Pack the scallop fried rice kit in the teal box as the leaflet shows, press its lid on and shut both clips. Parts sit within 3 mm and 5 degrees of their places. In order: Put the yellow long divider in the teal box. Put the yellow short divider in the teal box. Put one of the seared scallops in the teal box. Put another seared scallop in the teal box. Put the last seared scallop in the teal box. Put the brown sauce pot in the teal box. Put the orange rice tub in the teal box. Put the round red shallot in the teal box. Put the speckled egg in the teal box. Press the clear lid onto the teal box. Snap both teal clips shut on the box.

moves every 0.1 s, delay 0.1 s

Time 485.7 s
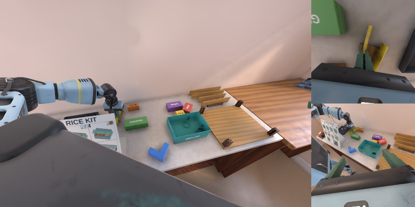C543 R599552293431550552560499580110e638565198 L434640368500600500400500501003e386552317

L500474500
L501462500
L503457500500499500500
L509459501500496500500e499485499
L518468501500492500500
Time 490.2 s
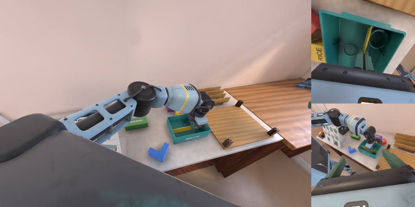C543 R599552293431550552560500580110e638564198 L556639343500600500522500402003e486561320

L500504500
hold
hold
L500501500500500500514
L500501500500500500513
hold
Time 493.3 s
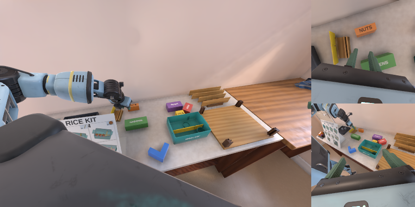C543 R599552293431550552560500580110e638564198 L446620371504595532597505476032e382543313

L448504507479486499500
L456509506481488500500
L469516504487491501500
L485525503493495501500e509504508
L494523501e508504508
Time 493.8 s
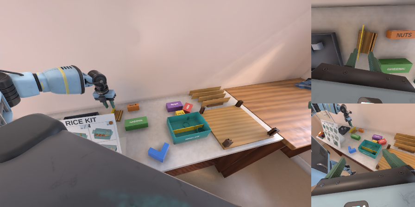C543 R599552293431550552560499580110e638565198 L423627375501600500600499498032e383545314

L498511501
hold
L500499500
hold
L500504498500499500500
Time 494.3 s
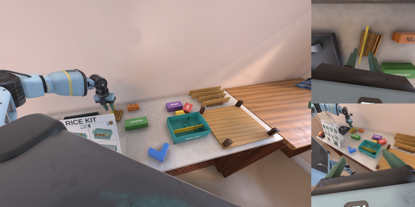C543 R599552293431550552560499580110e638565198 L422630375500600500600500499032e383546315

L499511496
L499516496
L500520498
L500519499500499500496
L500513500
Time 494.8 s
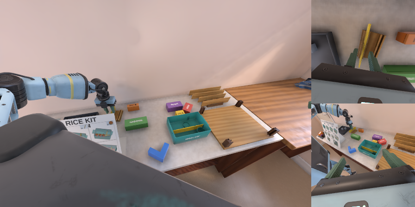C543 R599552293431550552560499580110e638565198 L422638373500600500600500500032e384548316

L500507501500500500496
hold
L500501500500500500496
hold
L500500500500500500496
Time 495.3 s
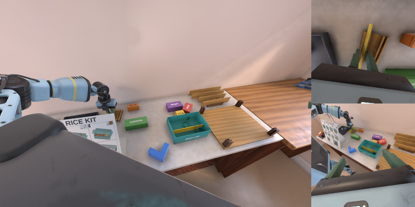C543 R599552293431550552560499580110e638564198 L422640373500600500600500500020e385549316

hold
L500500500500500500496
hold
L500500500500500500497
hold
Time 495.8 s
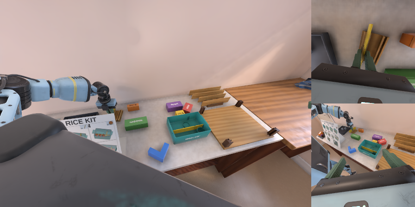C543 R599552293431550552560499580110e638565198 L422640373500600500600500500008e385549316

L500500500500500500497
hold
hold
hold
L500500500500500500497
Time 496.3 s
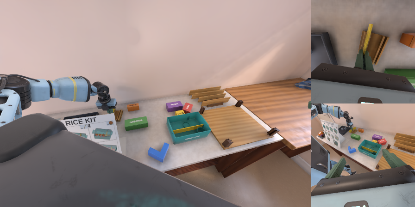C543 R599552293431550552560499580110e638565198 L422640373500600500600500500003e385549316

hold
hold
L500486500500500500506
L500472499
L500460500
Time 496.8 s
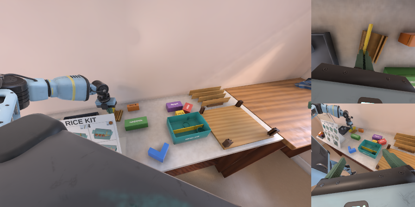C543 R599552293431550552560499580110e638565198 L422632373500600500600500500003e383547315

L502456499500502500500e493485493
L510460498500507500500
L520469497499512501500
L536481495499522501500
L549491492500530500500
